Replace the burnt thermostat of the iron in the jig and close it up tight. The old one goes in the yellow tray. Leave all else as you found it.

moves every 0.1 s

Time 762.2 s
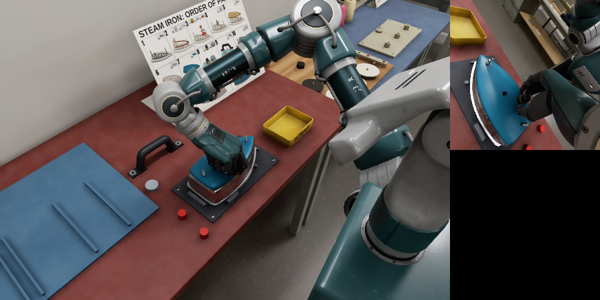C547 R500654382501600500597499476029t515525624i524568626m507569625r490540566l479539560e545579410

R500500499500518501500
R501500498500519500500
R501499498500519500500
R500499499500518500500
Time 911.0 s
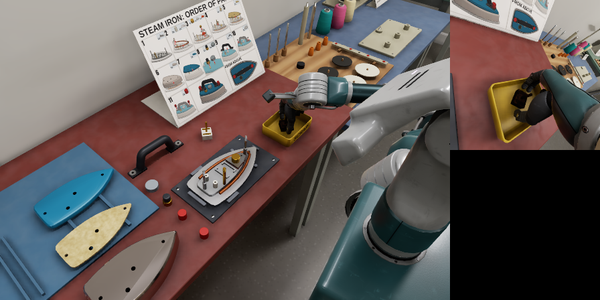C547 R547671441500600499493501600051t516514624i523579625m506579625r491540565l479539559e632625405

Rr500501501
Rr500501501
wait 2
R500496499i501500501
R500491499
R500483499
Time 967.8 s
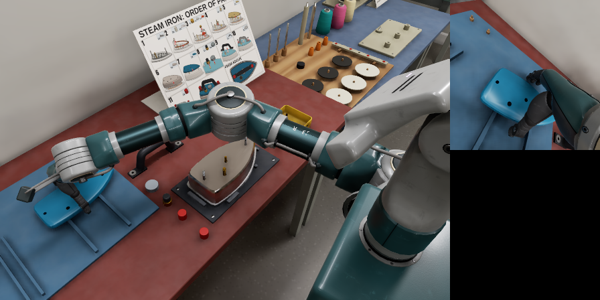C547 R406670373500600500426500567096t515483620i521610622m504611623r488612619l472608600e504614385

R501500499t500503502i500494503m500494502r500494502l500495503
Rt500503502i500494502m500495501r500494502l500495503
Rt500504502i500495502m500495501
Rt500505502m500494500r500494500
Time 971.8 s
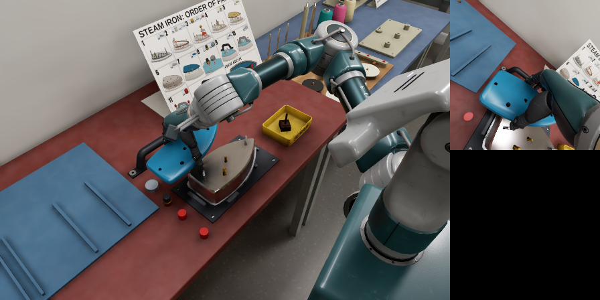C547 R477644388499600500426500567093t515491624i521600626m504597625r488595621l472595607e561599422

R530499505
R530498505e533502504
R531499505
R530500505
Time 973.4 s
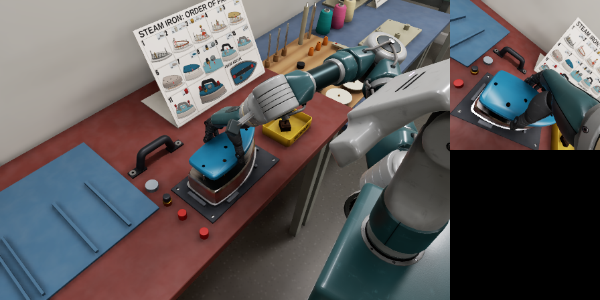C547 R499648392493600496425497566093t515491624i521600626m504597625r488595621l472595607e590607424

R500502499498500505500t499522504m501495501r500497501
R500503499
hold
hold
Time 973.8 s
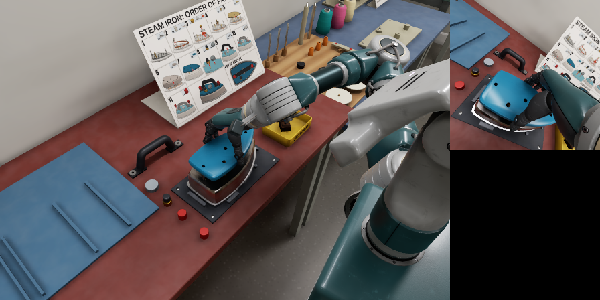C547 R499649392489599495425496566093t514491624i521600626m504598626r488595622l472595607e592608424

Ri499492502m501495500r500498500
hold
R500500498
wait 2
R500499498500500499500
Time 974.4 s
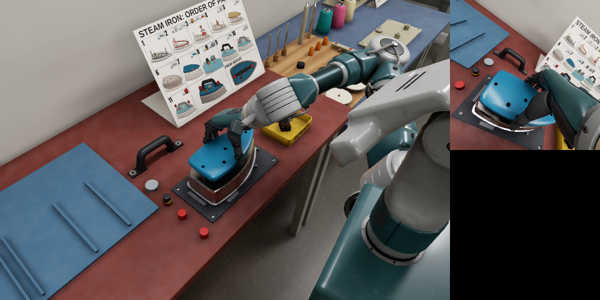C547 R499649392490599495425496566093t514491624i520601626m504598626r488596622l472595607e592608424

R500499498500500498500
R500499498500500498500t501522504
R501500498
R501501499
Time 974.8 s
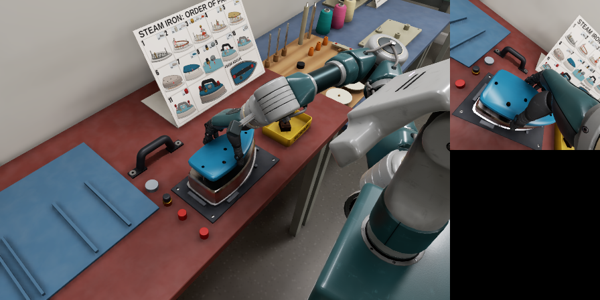C547 R499649392492600494425498566093t515492624i520601626m504598626r488596622l472595607e591608424

R500502499
R500502498
R500502498
R500503498
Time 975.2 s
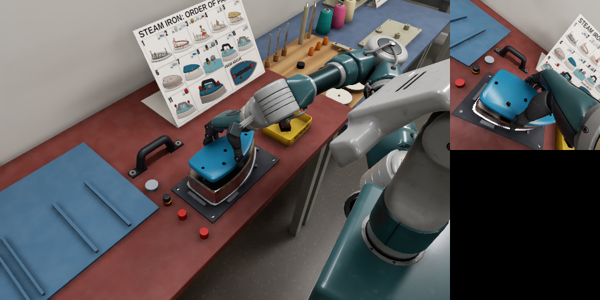C547 R499651392492600494425498566093t515492624i520601626m504598626r488596622l472595607e591608424

R500503499
R500502499
R501502499
R501502498
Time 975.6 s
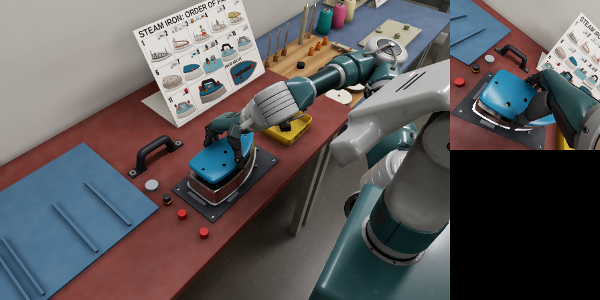C547 R499652392492600494425498566093t515492624i520601626m504598626r488596622l472595607e591609424

R500502498
R500502498
R500502498
hold
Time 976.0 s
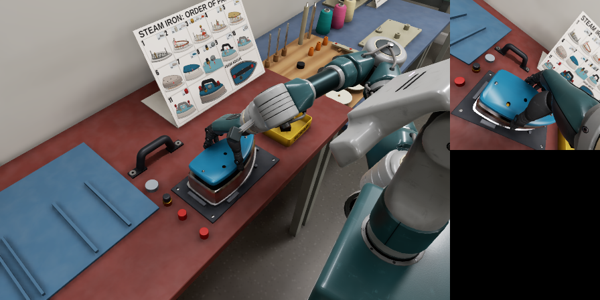C547 R499653392492600494425498566093t515492624i520601626m504598626r488596622l472595607e591609424

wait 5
R500499498
hold
hold
R500500498t499521503i500491502m500493500r500496501
R500502499
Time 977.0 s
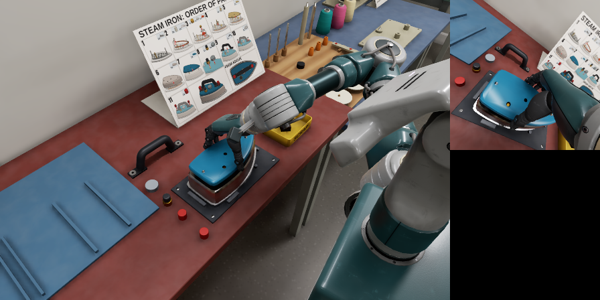C547 R499653392492600494425498566093t515492624i521601626m504598626r487596622l472595607e591609424

R500504499501500499500
R500504499r501498500
R500504498
R500504498
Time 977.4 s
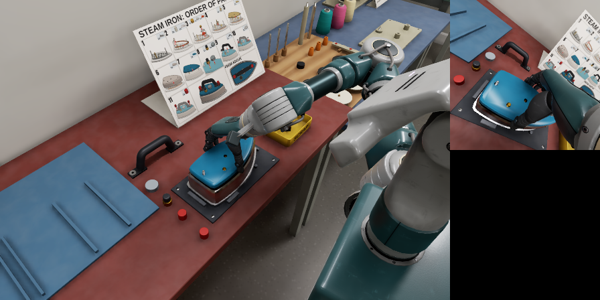C547 R499655392493600495425498567093t514492624i521601626m504598626r488596622l472595607e590610425

R501503498
R501503498
R500503498
R500502499500500500500
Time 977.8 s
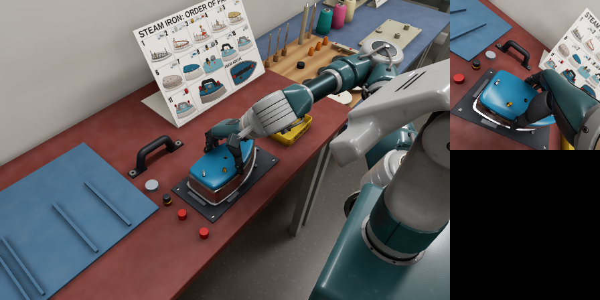C547 R499657392493600495425498567093t514492624i521601626m504598626r488596622l472595607e590610425

R500502499t501521504m500494500r500497500
R501502499
R501502499
R500499499
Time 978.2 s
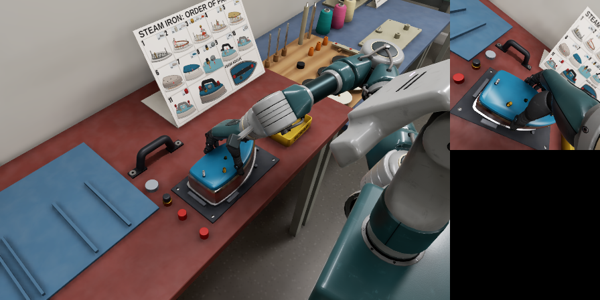C547 R499657392493600495425498567093t515491624i521600626m504598626r488595622l472595607e590611425

hold
hold
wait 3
R501500498t501516504i500495502m500496500r500498500
Rt500504501i500499500m500499500r500499500
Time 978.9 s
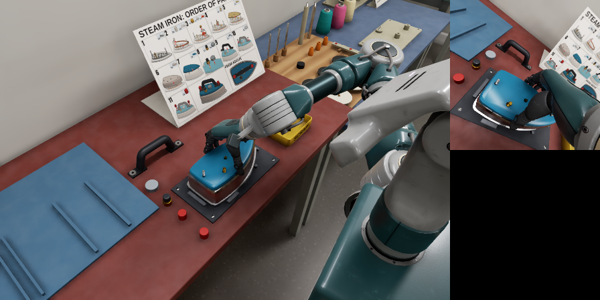C547 R499657392493600495425498567094t515491624i521601626m504598626r487596622l472595607e590611425

Rt500499500i500501500m500501500r500501500l500501500
Ri500501500m500501500r500501500l500502499
Rt500498499i500502499m500502500r500502500l500502499
Rt500498499i500502499m500502500r500503500l500503499
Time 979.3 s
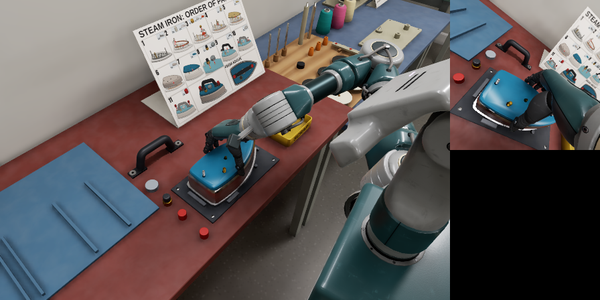C547 R499657392493600495425498567096t515489623i521602625m504600626r487597622l472595607e590611425

Rt500494498i500507497m500508499r500507500l500507497
Rt500495498i500514494m500509498r500513498l500508496
Ri501516492m500507498l500508495
Ri500506496l500505497
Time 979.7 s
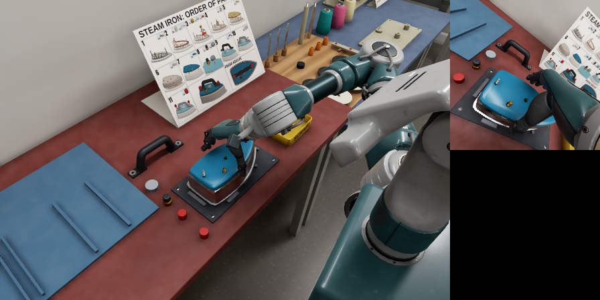C547 R499657392493600495425498567096t515484621i521612621m504609624r487610620l473604603e590611425

Ri500499499l500504497
Rl500503498
Rm500501500
hold
R500498499l499503498
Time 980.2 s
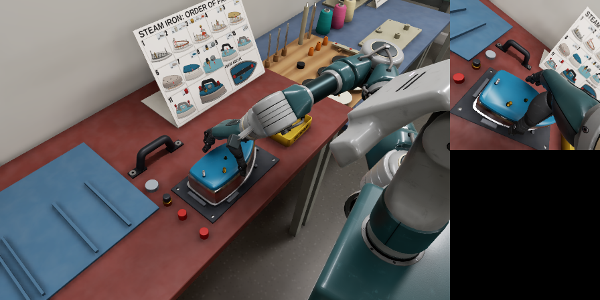C547 R499657392493600495425498567096t515484621i520606624m504610624r487611620l473605602e590611425

R500494499
R500488499501500500500
R500480498501500499500
R498475497501500498500
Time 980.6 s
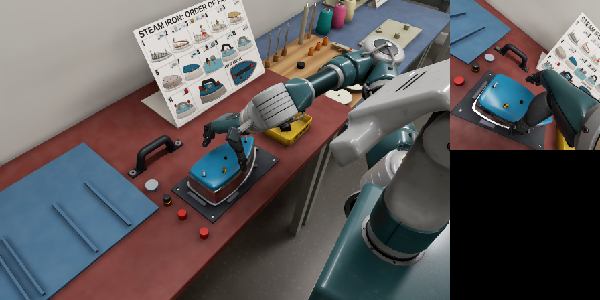C547 R499651392494600496425498567096t515484621i520606624m504610624r487611620l473605601e590609425

R490474493502501498500
R480478489502502498500
R472489485502503498500
R468499482501504498500
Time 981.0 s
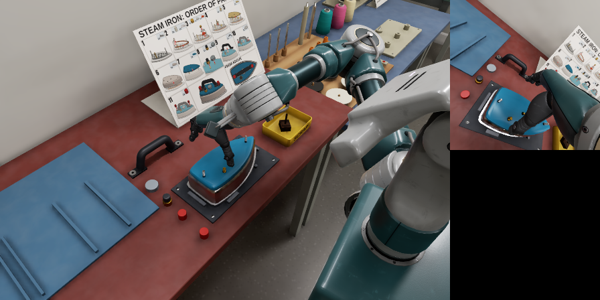C547 R490644387496600499428498569096t515484621i520606624m504610624r487611620l473606601e576602425

R467504481501504498500e453488494
R468504482501503499500
R469505483501503499500
R469509483501504499500
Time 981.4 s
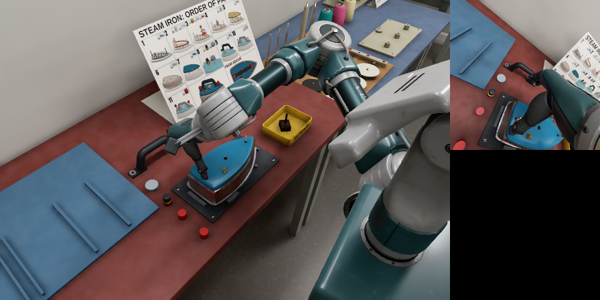C547 R476647380499600500432500573096t515484621i520606624m504610624r487611620l472606601e555598421

R471516483501503499500
R475521483501502499500
R482523487500502500500
R488522490
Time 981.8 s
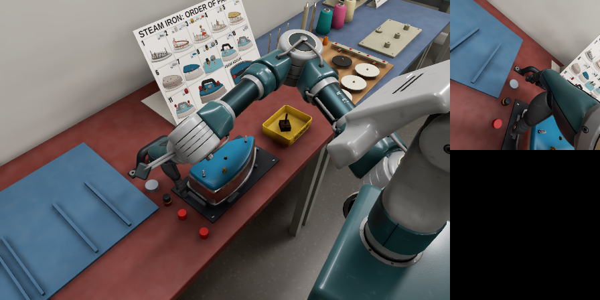C547 R466656374500600500434500575096t515484621i520606624m504610624r487611620l472606601e540601416

R493517493
R495511494
R498506497
R500502498
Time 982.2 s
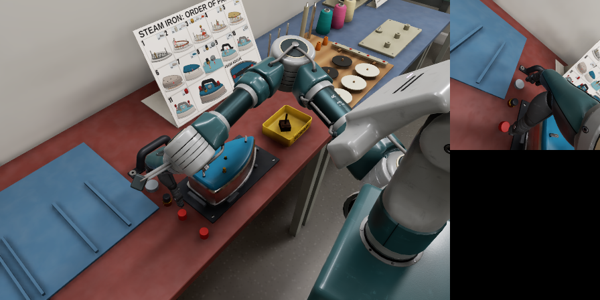C547 R464660373500600500434500575096t515484621i520606624m504610624r487611620l472606601e537604415

hold
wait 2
Rt500501500i501503498r500497500
Rt500502501i502502499m501499500r500474501l500491504
Rt500503502i503501500m502497501r501444487l503459504
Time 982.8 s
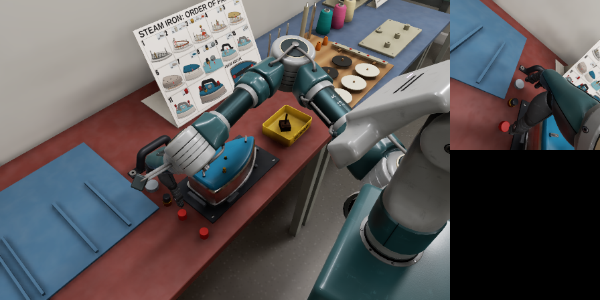C547 R464660373500600500434500575096t515485622i522605625m504610624r487592621l473599605e537604415

Rt500503502i502501500m502496502r502437456l506437482
Rr502461449l505449457
Rr501488464l502478457
Rl501497478
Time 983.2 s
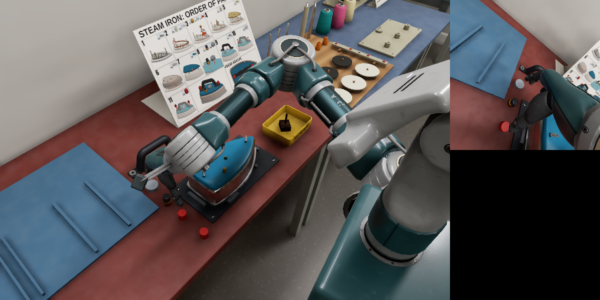C547 R464660373500600500434500575096t515488623i523606624m506606626r490540568l478538564e537604415

Rr500501497l501500495
Rt500508502i500497501m500497500r501500499l501501497
Rt500513501i500491501m500491499
Rt500515501i500489501m500489500r500500499l500500498
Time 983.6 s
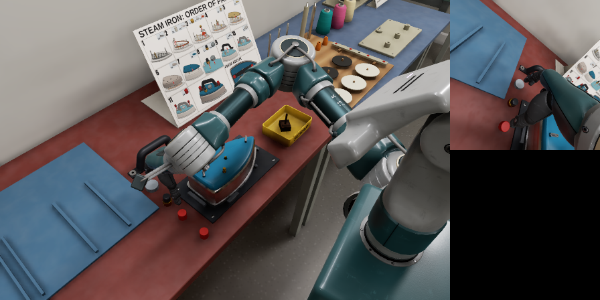C547 R464660373500600500434500575086t515498625i523599626m506600625r490540567l479539560e537604415

Rt500511500i501488500m500488500
Rt500511500i501489500m500488500
Rt499513500i500489500m500488500
Rt500513500i500489500m500488500
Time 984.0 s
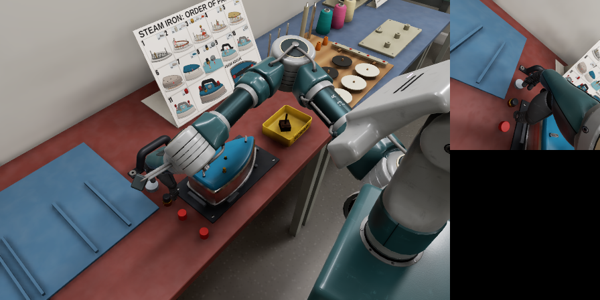C547 R464660373500600500434500575056t515513625i524584626m506585625r490540566l478539560e537604415

Rt500510500i500489500m500488500
Rt500499500i500500499m500499500
Rt500505499i500497499m500497499r500500499l501500499
Rt500501500i500496500m501497500r501500500l501500500
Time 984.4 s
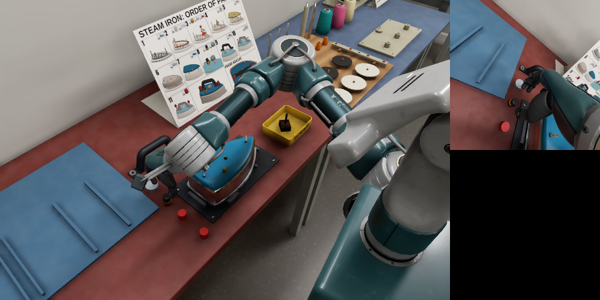C547 R464660373500600500434500575043t515520624i524578625m506578625r490540566l479539560e537604415

Rt500503500i500495500r500500501
Ri500496500m500496500r500500501
Rt500508499r500500499l500500499
Rt500501500m500498500r500500499l500500499
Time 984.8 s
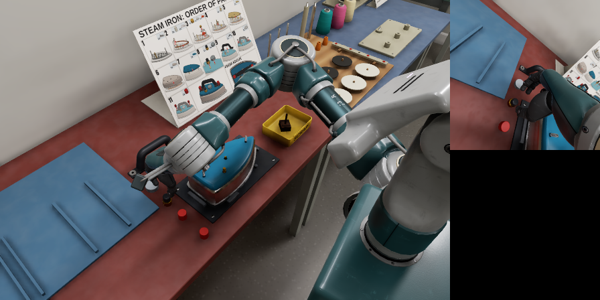C547 R464660373500600500434500575033t515524624i524573625m506573625r490540566l479539559e537604415

Rt500505499i500498500m500497500
Rt500497500i500500501m500500501r500500501
Rm500501500l500500501
R500500499m500501500
R500502499
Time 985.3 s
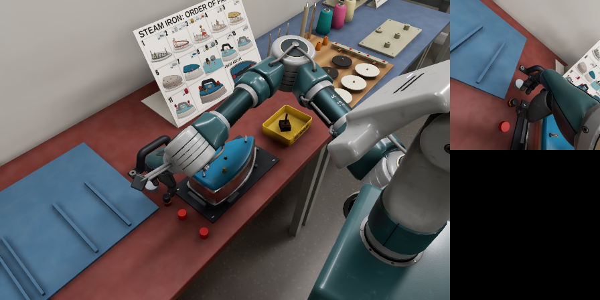C547 R464660373500600500434500575035t515522624i524573626m506572625r490540566l479539560e537604415

R500506499
R500510499i500500499
R500512498
R501515498500501500500
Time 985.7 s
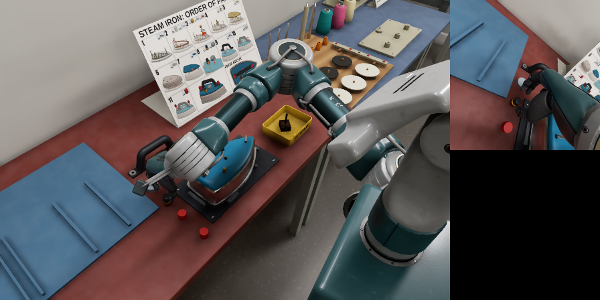C547 R464665373500600500434500575036t515522624i524572625m506572625r490540567l479539560e536606415

R501517498
R500516498
R500514498
R500510498
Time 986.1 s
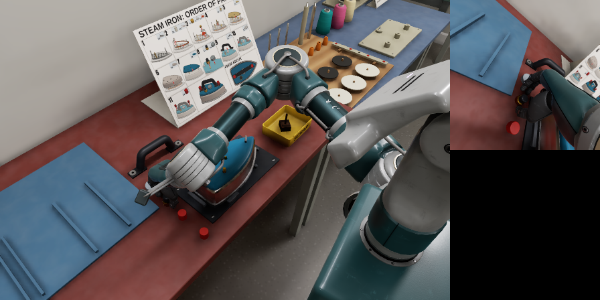C547 R464672372500600500435500576036t515522624i524572625m506572625r490540567l479539560e535609415

R500506499
R500503499
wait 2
Ri500501500
Rt500504500i500496500m500495500
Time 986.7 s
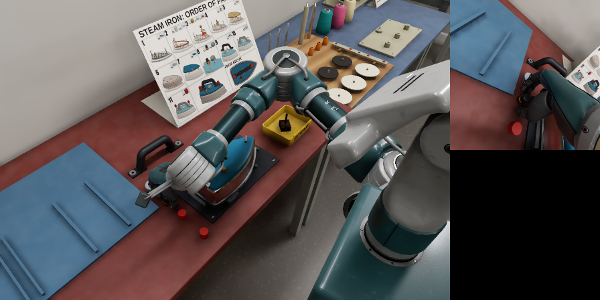C547 R464673372500600500435500576036t515522624i524573625m506572625r490540567l479539560e535610415

hold
Rt500504500m500495500
Rt500503500i500496500m500495500
Rt500503500m500495500
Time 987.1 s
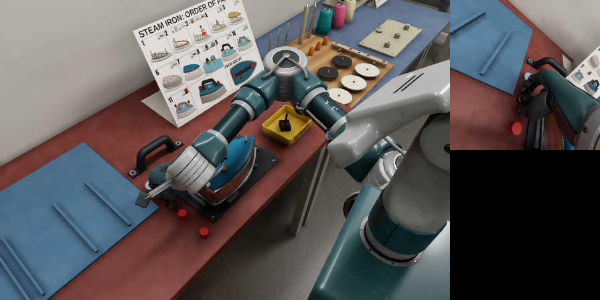C547 R464673372500600500435500576026t515526624i524568625m506566625r490540567l479539560e535610415

Rt500503500i500496500m500495500
Rt500503500i500496500m500495500
Rt500504500i500496500m500495500
Rt500499500i500496500m500500499
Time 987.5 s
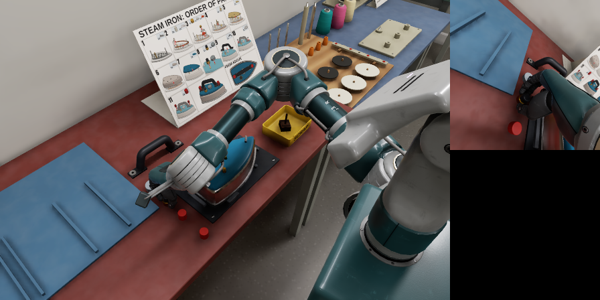C547 R464673372500600500435500576018t515529624i524563625m506561626r490540567l479539560e535610415

Ri500496500m500500499
Ri500496500
Rt500504500i499500500m500499500
Rt500509498i499499499m500497499r500500498l500500498
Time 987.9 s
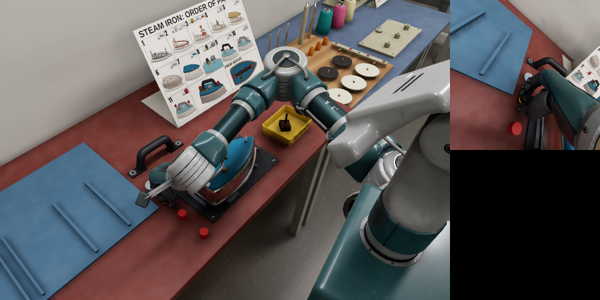C547 R464673372500600500435500576018t515527624i524560625m506561625r490540567l479539560e535610415

Rr500500497l501500497
Rt501506499
Ri500497499m500496499r500500497l501500497
Rt501507498i500496499m500496498r500500497
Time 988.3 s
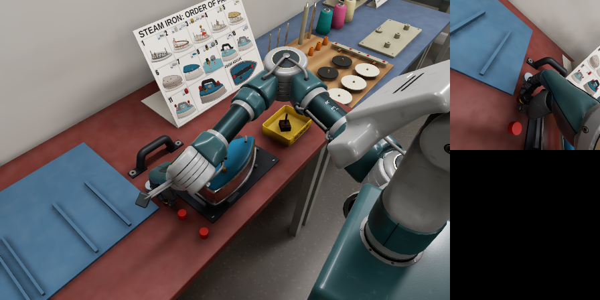C547 R464673372500600500435500576017t515529624i524561625m506561625r491540563l479539557e535610415

Rt500507498r500500497l500500498
Rr500500497l500500498
R500497499i499497499r500500497l500501498
R501493499
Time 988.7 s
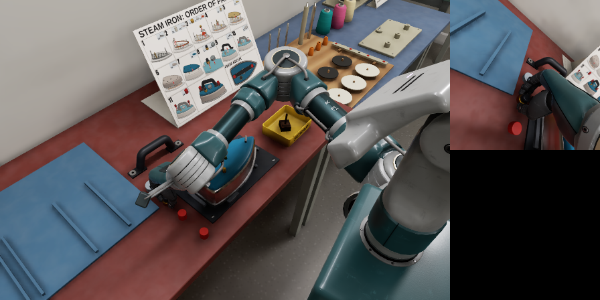C547 R464673372500600500435500576016t515529624i524561625m507561625r491540559l479539554e535610415

R501487499
R500481499r499501499l500501499
R500476499
R502472499
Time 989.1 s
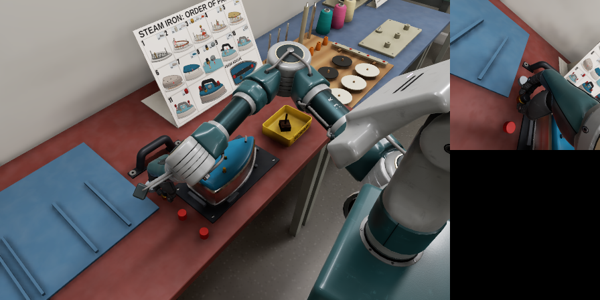C547 R464665372500600500435500576016t515529624i524561625m507561625r490540558l479541552e536606415

R505471500500501500500r500501499l500501499
R507471501500503500500
R510472503500505500500
R512473504500507500500r500502499
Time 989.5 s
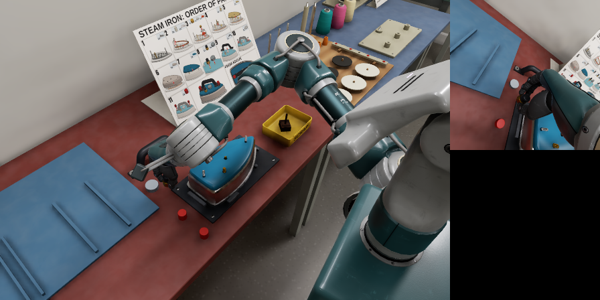C547 R467653373500600500438500579016t515529624i524561625m507561625r490541557l478542552e539600415

R516476505501508500500
R520479505501509500500
R523483506500510500500e516482502
R525488506500511500500t501508498m499496499e519474500
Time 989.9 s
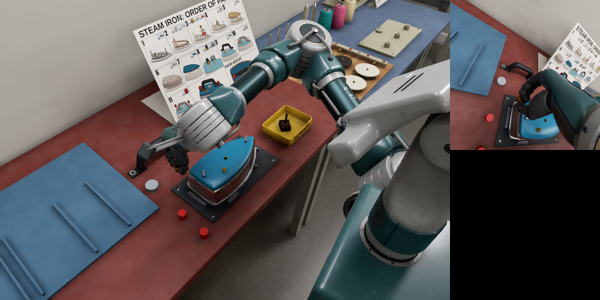C547 R475644376499600500449500586016t515529624i524561625m507561625r490543556l478542552e545594416

R527492505500511499500t501510498i499496499m499495499e520473498
R528496505500511499500t501511497m500495498e521480499
R529499506500511500500i499495499m500495498l500500499e521483499
R529500507500511499500i499494498m500494497e521485500
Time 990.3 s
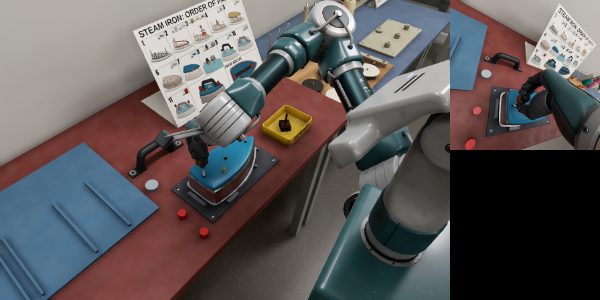C547 R487642380499600500464500593016t515530624i523561625m506561625r490543556l478542551e554584415

R528501506500511499500e520485498
R526504506501511499500
R521509504501508500500
R512515502500505500500t500510498i500496499m500496499
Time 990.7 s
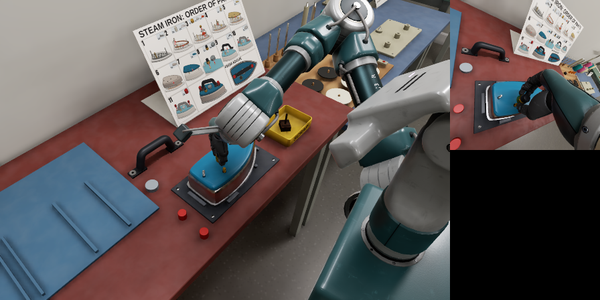C547 R498644382499600500479499598015t515530624i523560625m506560625r490543556l478542551e560581416

R506516500t500508498i500497499e499504502
R502512498500501499500
R501507497
Rl500500501
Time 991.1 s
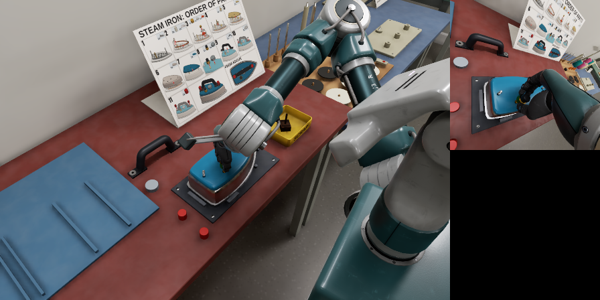C547 R500650383500600500481500598016t515530624i524560625m506561625r490543556l478542551e559583416

hold
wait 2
R500500497
hold
R501500497
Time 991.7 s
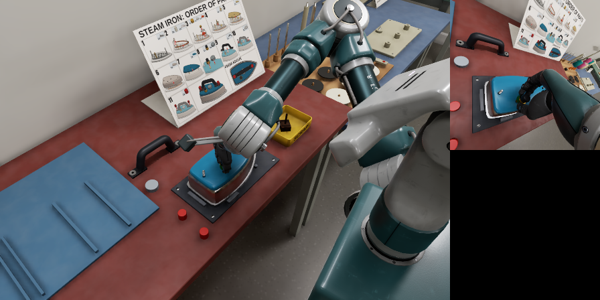C547 R500650382500600500481500598016t515530624i524560625m506561625r490543556l478542551e559583416

R501501498
hold
R500501499
R500502498
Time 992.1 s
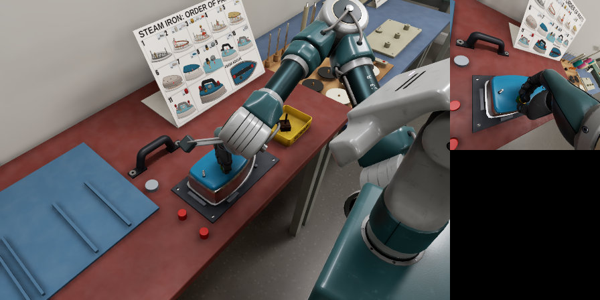C547 R500651382500600500481500598016t515530624i524560625m506561625r490543556l478542551e558583416

R500502498
R500502498
R500502499
R500502499
